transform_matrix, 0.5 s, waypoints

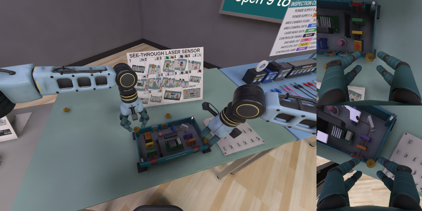R 378 -200 108, 11 12 -99, 63 -77 -3, 37, tips 19 -26 131, 19 26 131, -19 26 131, -19 -26 131. L 436 95 108, -14 -5 -99, -32 95 0, 36, tips 19 26 131, 19 -26 131, -19 -26 131, -19 26 131. Base. Head 0 47. Camera 133 -1 549, 68 0 -73, 0 -100 0
right matrix: 0.766 0.635 0.105 0.378 0.624 -0.772 0.119 -0.200 0.157 -0.025 -0.987 0.108; gripper: 0.037; thumb: 0.019 -0.026 0.131; index: 0.019 0.026 0.131; middle: -0.019 0.026 0.131; ring: -0.019 -0.026 0.131
left matrix: -0.938 -0.317 -0.139 0.436 -0.314 0.948 -0.046 0.095 0.146 0.001 -0.989 0.108; gripper: 0.036; thumb: 0.019 0.026 0.131; index: 0.019 -0.026 0.131; middle: -0.019 -0.026 0.131; ring: -0.019 0.026 0.131
base: 0.000 0.000 0.000
head: 0.001 0.820

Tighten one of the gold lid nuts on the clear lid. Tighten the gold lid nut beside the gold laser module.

right matrix: 0.839 -0.111 -0.533 0.374 -0.090 -0.994 0.065 -0.200 -0.537 -0.006 -0.844 0.103; gripper: 0.036; ring: -0.019 -0.026 0.132
left matrix: -0.843 -0.074 0.532 0.440 -0.061 0.997 0.043 0.097 -0.534 0.004 -0.845 0.103; index: 0.019 -0.027 0.131
head: 0.002 0.820
